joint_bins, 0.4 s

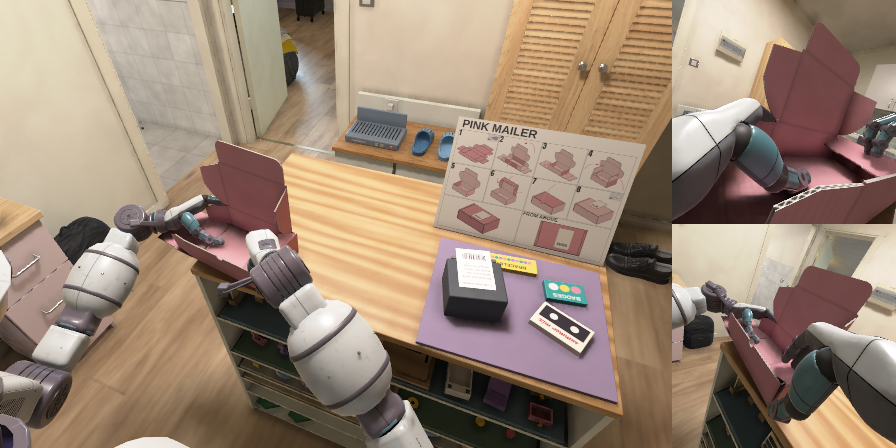R joints 57 28 -42 130 31 -73 32, 599 62 960, 16 30 -94, 80 52 31, 74, tips 22 11 154, 30 105 155, 5 105 154. L joints 40 24 8 91 99 -66 -16, 731 247 912, 3 -90 -43, -88 18 -44, 77, tips 41 -14 153, 29 -112 155, 6 -110 154. Torso joints 451. Base. Camera 126 -342 1649, 67 29 -68, 38 -93 -3

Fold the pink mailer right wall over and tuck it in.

138 137 124 121 155 140 96 154 128 128 128 128 128 128 128 128 128 128 128 128 128 128 128 128 180 128 128 128 128 128 128 128 128 128 128 128 128 128
